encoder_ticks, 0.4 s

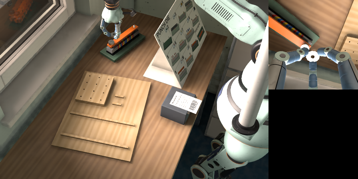R joints -10 56 60 -1 62 -90, 644 109 158, -2 0 -100, -17 99 0, 23, tips 0 -20 147, 16 10 146, -18 10 146. Torso joints 322. Base. Camera -207 958 1149, 43 -50 -75, -75 -66 1
1939,2685,2726,2041,2749,1024,23,0,-20,147,16,10,146,-18,10,146,322,0,0,2048

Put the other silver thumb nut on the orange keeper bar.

2044,2768,2557,2048,2831,530,9,0,-8,142,4,1,140,-5,0,139,322,0,0,2048
